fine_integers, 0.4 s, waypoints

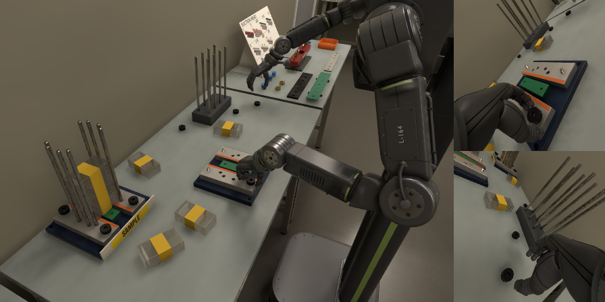R 496 -309 88, 0 0 -100, 78 63 0, 45, tips 13 11 105, 17 69 105, 3 69 105, -11 69 102, -23 71 91. L 321 231 56, 0 -1 -100, -92 39 0, 38, tips 13 -14 105, 20 -64 106, 6 -65 105, -8 -34 55, -18 -33 50. Base. Camera 103 882 691, 33 -72 -61, -91 -42 1
49649,-30935,8782,13486,28371,48,4538,1264,1069,10479,1737,6862,10541,332,6874,10515,-1054,6929,10230,-2321,7080,9146,32053,23149,5578,17321,-26206,93,3790,1309,-1400,10458,2004,-6443,10558,568,-6456,10519,-822,-3398,5508,-1793,-3270,5018,0,0,0

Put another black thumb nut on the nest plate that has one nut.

49674,-31001,8743,13484,28368,41,4549,1277,1042,10480,1734,6889,10502,335,6831,10528,-1059,6992,10227,-2322,7064,9149,32030,22901,5543,18445,-25450,33,3832,1311,-1406,10460,2003,-6445,10556,517,-6528,10522,-824,-3397,5513,-1781,-3271,5027,0,-3,0
